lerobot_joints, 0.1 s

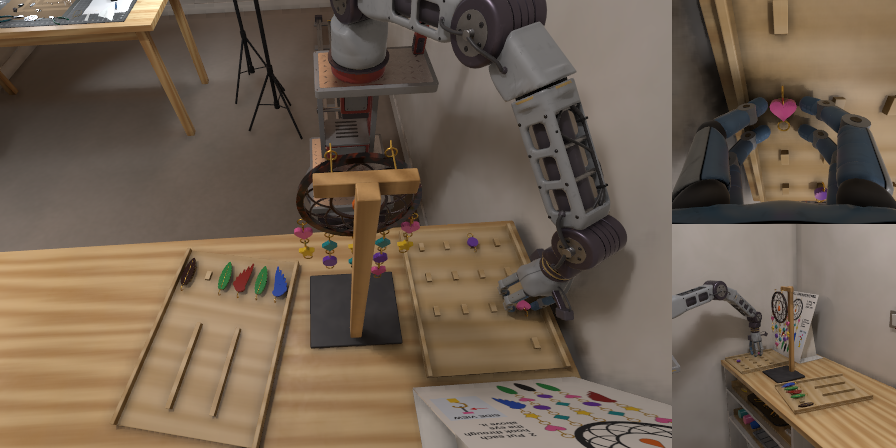R joints -25 73 56 0 51 115, 891 311 825, 1 0 -100, 1 -100 0, 35, tips 18 -25 147, 18 25 146, -18 25 146, -18 -25 146. Torso joints 513. Base. Camera 1146 -105 1551, -56 1 -83, 6 100 -2
{"j1.pos": -25.0, "j2.pos": 72.7, "j3.pos": 56.1, "j4.pos": -0.1, "j5.pos": 50.8, "j6.pos": 114.7, "grip.pos": 28, "thumb_x.pos": 18.4, "thumb_y.pos": -25.4, "thumb_z.pos": 146.7, "index_x.pos": 18.4, "index_y.pos": 25.3, "index_z.pos": 146.3, "middle_x.pos": -18.4, "middle_y.pos": 24.9, "middle_z.pos": 146.3, "ring_x.pos": -18.4, "ring_y.pos": -25.0, "ring_z.pos": 146.4, "t1.pos": 512.9, "forward.pos": 0.0, "left.pos": 0.0, "turn_left.pos": 0.0}

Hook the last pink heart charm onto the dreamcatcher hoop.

{"j1.pos": -25.0, "j2.pos": 72.7, "j3.pos": 56.2, "j4.pos": -0.1, "j5.pos": 50.8, "j6.pos": 114.7, "grip.pos": 23, "thumb_x.pos": 18.4, "thumb_y.pos": -20.4, "thumb_z.pos": 146.7, "index_x.pos": 18.4, "index_y.pos": 21.3, "index_z.pos": 146.3, "middle_x.pos": -18.4, "middle_y.pos": 20.9, "middle_z.pos": 146.3, "ring_x.pos": -18.4, "ring_y.pos": -20.0, "ring_z.pos": 146.4, "t1.pos": 512.9, "forward.pos": -0.2, "left.pos": 0.0, "turn_left.pos": 0.0}
